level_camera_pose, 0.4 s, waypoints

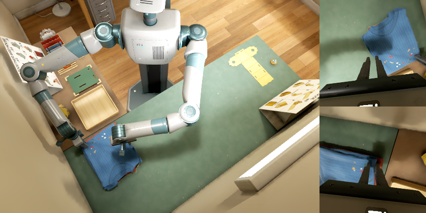R -471 1394 261, 12 98 -15, -59 19 79, 19. L -180 1250 242, 0 100 0, -98 0 -22, 20. Base. Camera 1452, 1 94 35, 100 -1 0
R382848315512598485441519579019 L455812310500600500402500478020 B500500500

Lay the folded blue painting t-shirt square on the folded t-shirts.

R383849314511598485441519578008
